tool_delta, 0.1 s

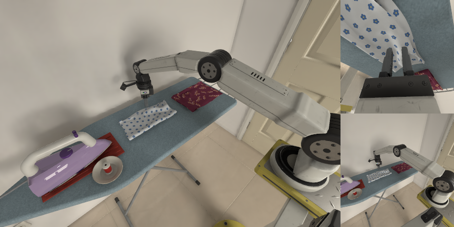R -121 509 621, 1 100 -6, -18 6 98, 17. Camera 1452, 0 68 73, 100 0 0

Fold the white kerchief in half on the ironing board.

R534478500498502518497
